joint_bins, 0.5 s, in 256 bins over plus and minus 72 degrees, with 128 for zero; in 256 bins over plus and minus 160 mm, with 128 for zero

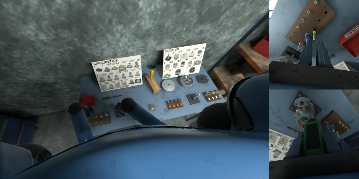R joints -47 -10 123 1 -93 -4, 320 46 203, 21 26 -94, -77 63 0, 46. L joints 16 -15 114 8 -97 -74, 351 261 120, 7 -12 -99, 86 51 0, 15. Torso joints 844. Base. Camera 93 -13 930, 45 -9 -89, -20 -98 0

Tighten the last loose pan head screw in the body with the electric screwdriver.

129 132 136 128 116 128 87 128 128 128 128 128 128 41 128 128 128 128
